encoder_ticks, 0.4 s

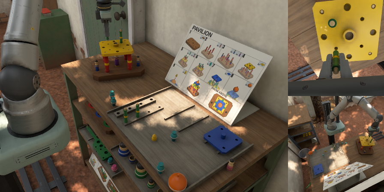R joints -54 37 -27 83 18 64 45, 510 345 1060, 0 0 -100, -36 -93 0, 13. Torso joints 572. Base. Camera -2 -743 1533, 46 67 -59, 83 -56 0
1432,2467,1739,2993,2249,2780,2561,13,572,0,0,2048

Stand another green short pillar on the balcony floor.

1434,2469,1740,2995,2250,2775,2559,9,572,0,0,2048
